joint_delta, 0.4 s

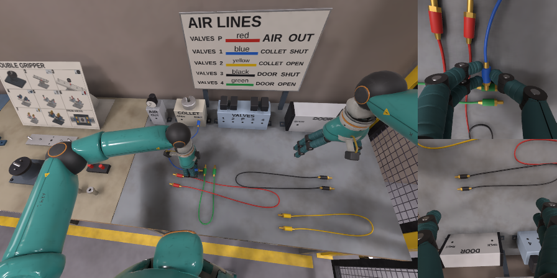R joints -36 147 35 87 -44 73 108, 446 -353 213, 0 0 -100, 0 100 0, 126, tips 0 -75 146, 12 74 147, -12 74 147. L joints 84 40 -74 97 -94 84 72, 437 48 32, -1 -5 -100, 100 -3 -1, 8, tips 0 11 146, 12 -14 147, -12 -13 147. Torso joints 487. Base. Camera 149 -104 732, 51 14 -85, 13 -99 -8

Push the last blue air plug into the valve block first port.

R499500500500500500500500 L503501502501503503500492t500495498i500504499m500505499
